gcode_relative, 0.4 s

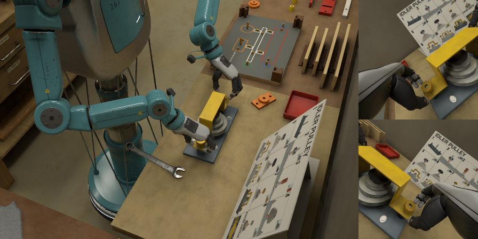R 445 -195 932, 0 15 -99, 100 4 1, 35, tips 15 22 124, 24 72 125, 6 72 125. L 443 53 935, 0 -15 -99, -100 4 0, 35, tips 15 -22 125, 24 -72 125, 6 -72 125. Base. Camera 730 -896 1899, -30 60 -74, 91 40 -4

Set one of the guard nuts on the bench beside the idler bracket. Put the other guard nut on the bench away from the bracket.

T1 G91 G1 X-0.8 Y17.4 Z1.5 A-7.3 B0.0 C4.7 S40.8
T2 G91 G1 X-1.5 Y-14.8 Z0.3 A7.2 B-0.2 C-4.5 S41.5
